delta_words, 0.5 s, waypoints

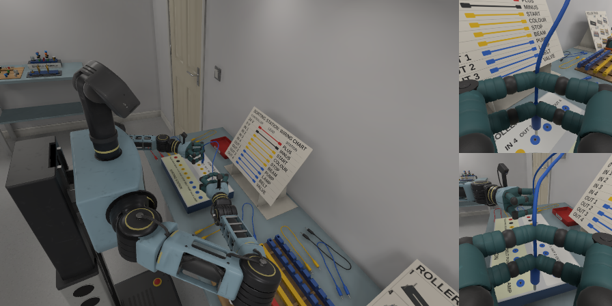R -12 645 740, -25 7 96, 97 0 25, 0, tips 19 -6 109, 19 5 110, -19 6 108, -19 -6 109. L -50 672 917, 96 4 -26, -26 2 -97, 0, tips 19 5 108, 19 -5 109, -19 -6 108, -19 7 108. Base. Camera 862, 5 58 81, 100 -9 0

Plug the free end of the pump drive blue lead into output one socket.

R left 58 down 34 away 35 tipaway 0t500512490i500482482m500484485r500517484 L right 27 down 55 near 5 tipleft 2t500487488i500520479m500518482r500482481 B500500500
